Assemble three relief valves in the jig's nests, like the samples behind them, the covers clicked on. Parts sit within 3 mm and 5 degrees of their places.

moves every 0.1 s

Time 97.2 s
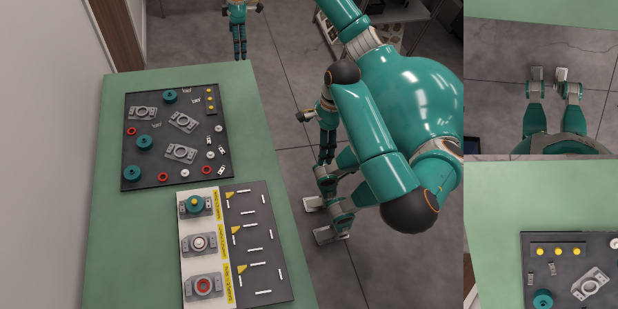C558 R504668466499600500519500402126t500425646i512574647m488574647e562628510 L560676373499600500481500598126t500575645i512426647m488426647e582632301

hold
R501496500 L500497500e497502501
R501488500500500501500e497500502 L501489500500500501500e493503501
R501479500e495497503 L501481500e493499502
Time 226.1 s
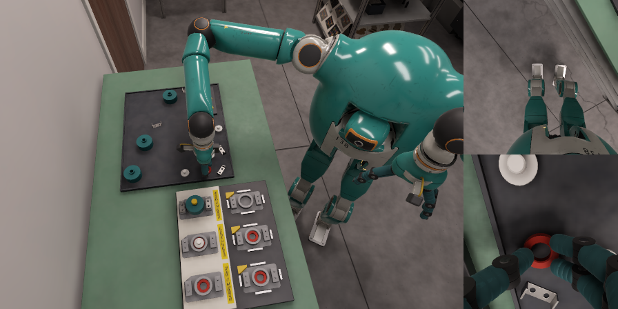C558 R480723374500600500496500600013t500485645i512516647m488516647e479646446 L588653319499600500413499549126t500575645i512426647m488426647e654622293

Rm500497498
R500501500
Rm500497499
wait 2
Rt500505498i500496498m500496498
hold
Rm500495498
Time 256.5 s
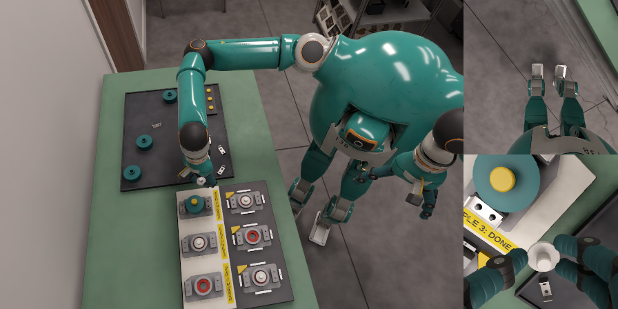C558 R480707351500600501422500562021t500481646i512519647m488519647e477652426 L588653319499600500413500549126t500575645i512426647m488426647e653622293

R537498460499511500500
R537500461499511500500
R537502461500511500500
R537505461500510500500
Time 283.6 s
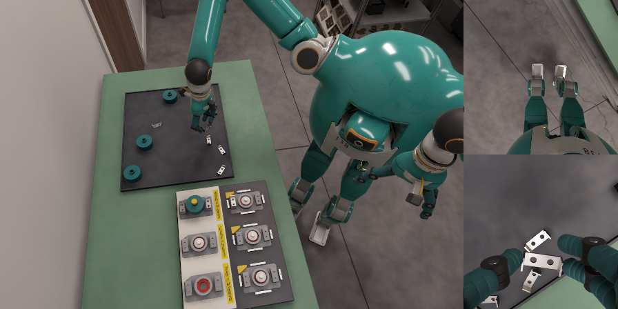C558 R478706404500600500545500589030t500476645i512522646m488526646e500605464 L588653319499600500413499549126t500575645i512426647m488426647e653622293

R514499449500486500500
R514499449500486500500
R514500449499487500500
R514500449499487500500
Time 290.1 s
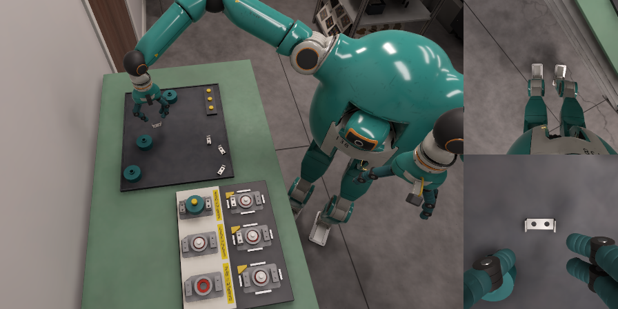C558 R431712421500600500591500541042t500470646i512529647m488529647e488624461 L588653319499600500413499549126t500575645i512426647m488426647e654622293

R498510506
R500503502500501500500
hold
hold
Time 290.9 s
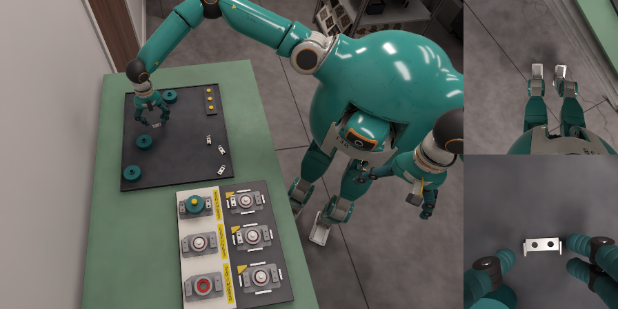C558 R430721422500600500593500538042t500470646i512529647m488529647e486629460 L588653319499600500413499549126t500575645i512426647m488426647e653622293

R500514500
R500507500
hold
hold
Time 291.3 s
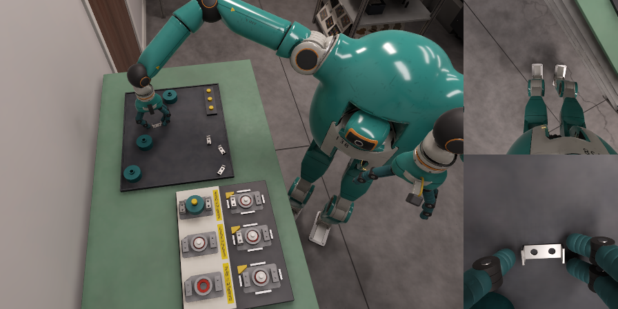C558 R430724422500600500593500538042t500470646i512529647m488529647e485631460 L588653319499600500413499549126t500575645i512426647m488426647e653622293

hold
Rt500505500i500494500m500495500
R501500501
Rt500505500i500494500m500495500
Rt500505500i500494500m500495500
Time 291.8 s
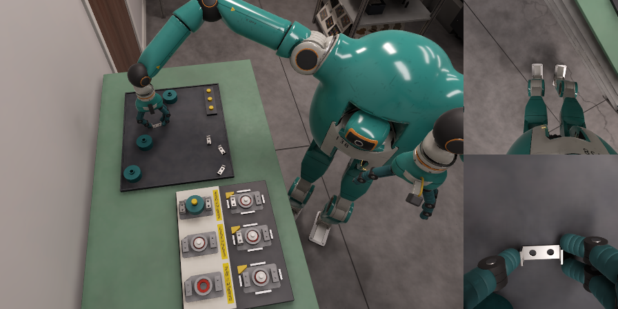C558 R430724422500600500593500538033t500474646i512524647m488525647e485631460 L588653319499600500413499549126t500575645i512426647m488426647e653622293

Rt500502500m500495500
Rt500502499i500498499m500499499
Rt500503499m500499499
hold
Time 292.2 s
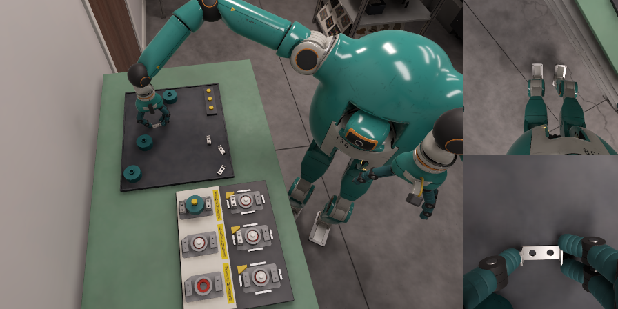C558 R430724422500600500593500538032t500475646i512523647m488524646e485631460 L588653319499600500413499549126t500575645i512426647m488426647e653622293

hold
hold
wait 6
R500498500
R500494500
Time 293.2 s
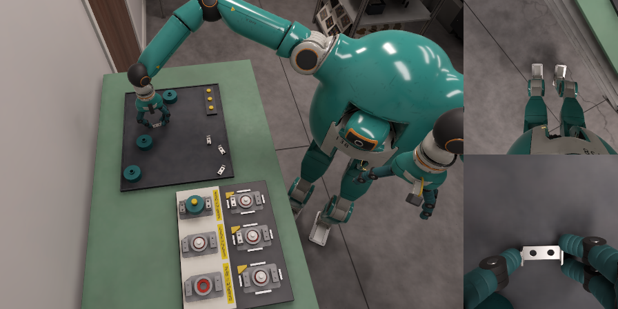C558 R430724422500600500593500538031t500475646i512523647m488525646e485631460 L588653319499600500413499549126t500575645i512426647m488426647e653622293

R500490500
R500487500
R500484500
R500483500
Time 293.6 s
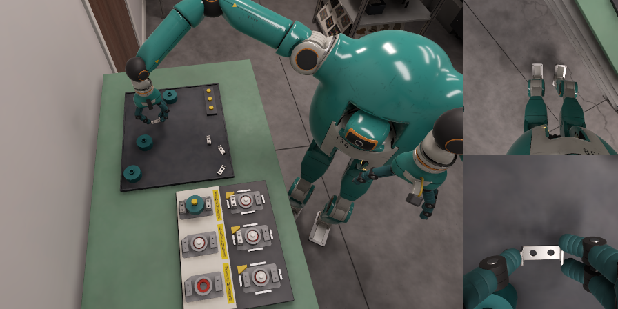C558 R430717422500600500593500538031t500475646i512523647m488525646e487628460 L588653319499600500413499549126t500575645i512426647m488426647e653622293

R501488500
hold
hold
R499500499
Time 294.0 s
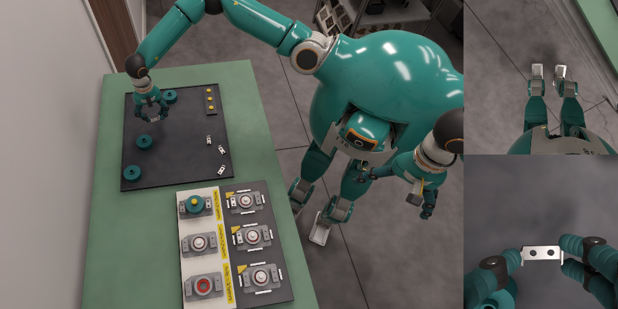C558 R431715422500600500593500538031t500475646i512523647m488525646e487626461 L588653319499600500413499549126t500575645i512426647m488426647e653622293

hold
R500500500
R503497496500498500500
R509492489500496500500
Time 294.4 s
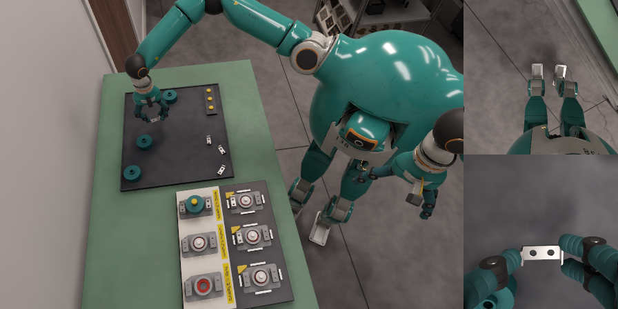C558 R431714421500600500592500540031t500475646i512523647m488525646e487626461 L588653319499600500413499549126t500575645i512426647m488426647e653622293

R516489479500494500500
R524489469500491500500
R528490462500489500500
R530492460500488500500
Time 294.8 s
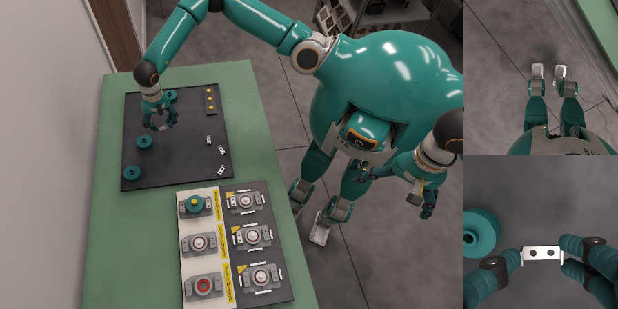C558 R442710406500600500585500552031t500475646i512523647m488525646e488624460 L588653319499600500413499549126t500575645i512426647m488426647e653622293

R530495459500488500500
R530496459500488500500
R530496459500488499500
R531497459500488499500
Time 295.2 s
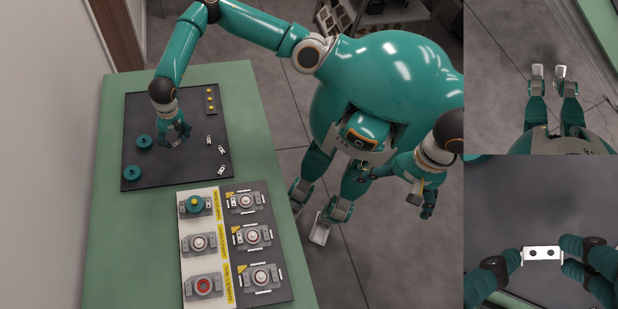C558 R456708388500600500574500567031t500475646i512523647m488525646e484631457 L588653319499600500413499549126t500575645i512426647m488426647e653622293

R531498459500488500500
R531498458500488500500
R530498458500489500500e489525470
R530499458500489500500
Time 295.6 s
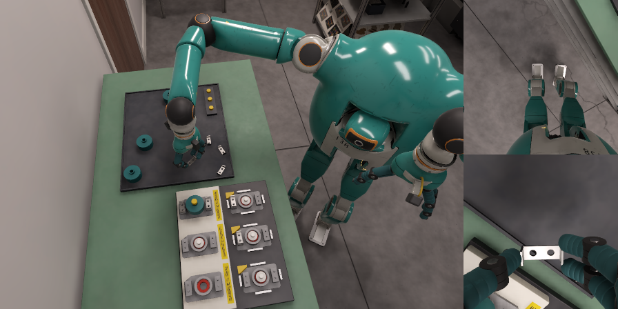C558 R470707370500600500561500580031t500475646i512523647m488525646e479643446 L588653319499600500413500549126t500575645i512426647m488426647e653622293

R531499459500488500500
R531500459500488500500
R531500458499488500500
R530500458499488499500
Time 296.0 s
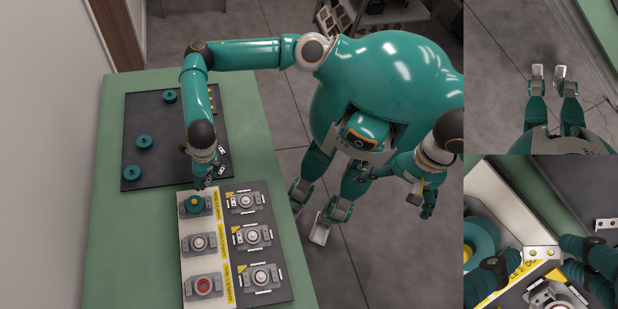C558 R484706351500600500545500589031t500475646i512523647m488525646e477653428 L588653319499600500413500549126t500575645i512426647m488426647e653622293

R531501459500488499500
R531501459500488500500
R531501458500488500500
R530501458500488500500
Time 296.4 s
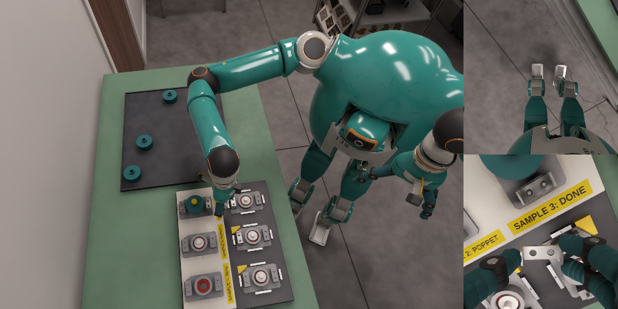C558 R498707333501600500527500596031t500475646i512523647m488525646e480659407 L588653319499600500413500549126t500575645i512426647m488426647e653622293

R530502458499488500500
R531502459499488500500
R531503459500489500500
R531503458500488500500
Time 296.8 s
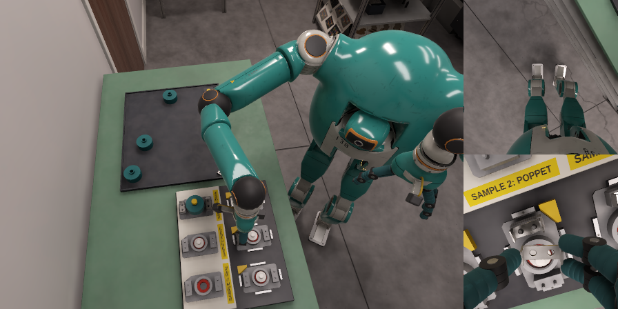C558 R512708314501600501510499600031t500475646i512523647m488525646e489661387 L588653319499600500413500549126t500575645i512426647m488426647e653622293

R531504459499488500500
R532505459499488500500
R530506460499488500500
R527507463499488500500
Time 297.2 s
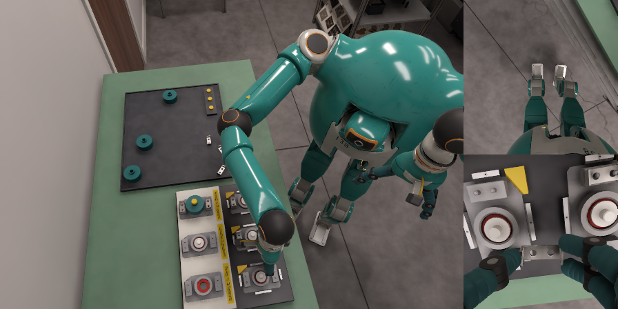C558 R526710297501600500491500600031t500475646i512523647m488525646e502660370 L588653319499600500413500549126t500575645i512426647m488426647e653622293

R523509470500490500500
R517510478500493500500
R509507487499496500500
R503503496
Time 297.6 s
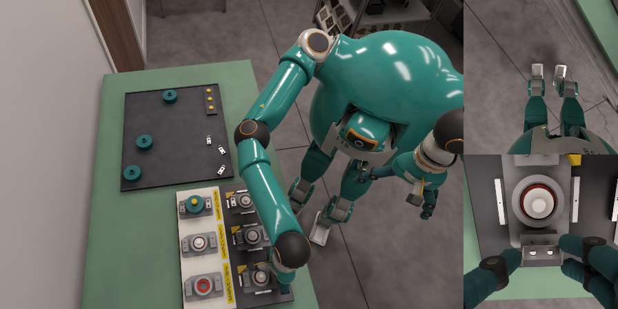C558 R532714288500600500481500598031t500475646i512523647m488525646e513659361 L588653319499600500413499549126t500575645i512426647m488426647e653622293

hold
hold
hold
R499501498
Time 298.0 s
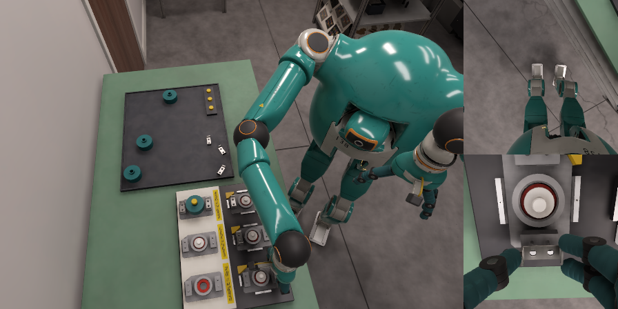C558 R532714288500600500481500598031t500475646i512523647m488525646e513660361 L588653319499600500413499549126t500575645i512426647m488426647e653622293

R497502497
R498503498500501501500
R499503500
R500504500
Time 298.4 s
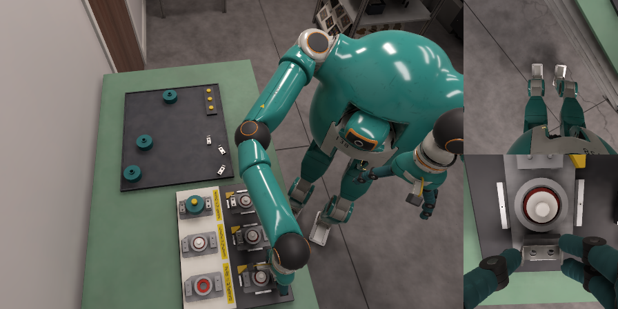C558 R531715288500600500482500598031t500475646i512523647m488525646e514660361 L588653319499600500413499549126t500575645i512426647m488426647e653622293

R500505500
R500505500
R500504500
R500503500
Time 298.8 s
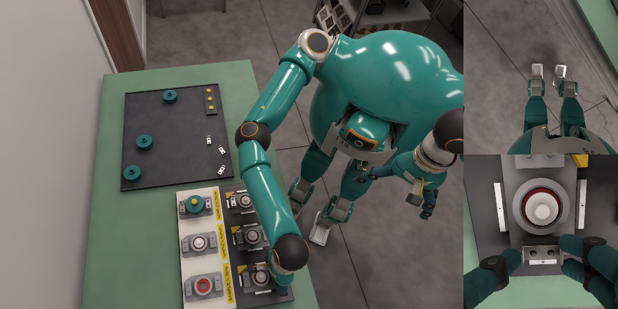C558 R531717288500600500482500598031t500475646i512523647m488525646e514661361 L588653319499600500413499549126t500575645i512426647m488426647e653622293

R500501500
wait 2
R500500500t500501500i500499500m500499500
R500501500t500499500i500499500m500499500
Rt500498500i500502500m500502500
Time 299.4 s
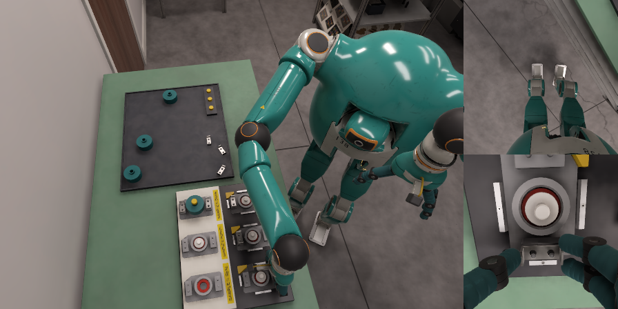C558 R531718288500600500482500598032t500475646i512523647m488525647e514661361 L588653319499600500413499549126t500575645i512426647m488426647e653622293

R500499500t500497500i500503500m500503500
R500493500t500496500i500505500m500505500
R499487502i500505500m500503500
R495484512
